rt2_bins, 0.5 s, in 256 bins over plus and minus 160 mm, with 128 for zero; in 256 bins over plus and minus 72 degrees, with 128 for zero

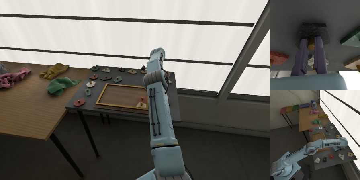R 676 -357 868, 0 1 -100, 91 -40 0, 12. Base. Head -27 40. Camera 16 146 1446, 68 -35 -64, -45 -89 0

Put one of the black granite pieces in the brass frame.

0 113 157 168 128 128 152 227 128 128 128 128 128
